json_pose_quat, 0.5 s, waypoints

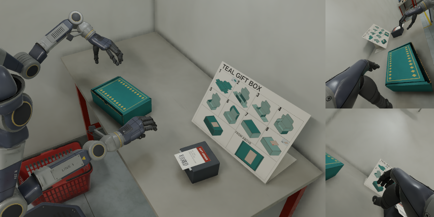R 506 -217 916, 72 2 -69, 69 0 72, 37, tips 15 21 125, 21 73 125, 4 73 125, -12 73 122, -28 75 109. L 602 219 967, 10 -18 -98, -47 86 -21, 96, tips 15 15 122, 21 -105 125, 4 -109 124, -13 -110 120, -29 -108 100. Base. Camera 21 -927 1774, 47 59 -66, 78 -63 0
{"right": {"position": [0.506, -0.217, 0.916], "rotation": [0.272, 0.647, 0.653, 0.284], "gripper": 0.037, "thumb": [0.015, 0.021, 0.125], "index": [0.021, 0.073, 0.125], "middle": [0.004, 0.073, 0.125], "ring": [-0.012, 0.073, 0.122], "little": [-0.028, 0.075, 0.109]}, "left": {"position": [0.602, 0.219, 0.967], "rotation": [0.025, -0.244, 0.964, -0.101], "gripper": 0.096, "thumb": [0.015, 0.015, 0.122], "index": [0.021, -0.105, 0.125], "middle": [0.004, -0.109, 0.124], "ring": [-0.013, -0.110, 0.120], "little": [-0.029, -0.108, 0.100]}, "base": [0.000, 0.000, 0.000]}

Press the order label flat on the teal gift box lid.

{"right": {"position": [0.465, -0.343, 0.896], "rotation": [0.459, 0.658, 0.489, 0.342], "index": [0.021, 0.072, 0.125]}, "left": {"index": [0.021, -0.108, 0.123], "ring": [-0.013, -0.109, 0.120]}}
